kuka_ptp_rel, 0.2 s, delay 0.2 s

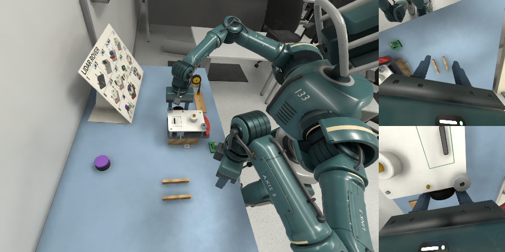R joints 103 14 -111 80 -74 75 -43, 503 -37 85, 0 0 -100, 97 26 0, 57. L joints 100 75 -78 130 106 -105 42, 318 292 200, 0 0 -100, 26 97 0, 54. Torso joints 381. Base. Camera 437 549 675, 0 -66 -75, -98 -14 12

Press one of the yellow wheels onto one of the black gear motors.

R: PTP_REL {A1 -0.05, A2 -0.04, A3 0.10, A4 0.09, A5 0.08, A6 -0.19, A7 0.63}
R: GRIP(71.7)
L: PTP_REL {A1 -0.04, A2 0.13, A3 -0.01, A4 -0.02, A5 -0.04, A6 0.04, A7 -0.16}
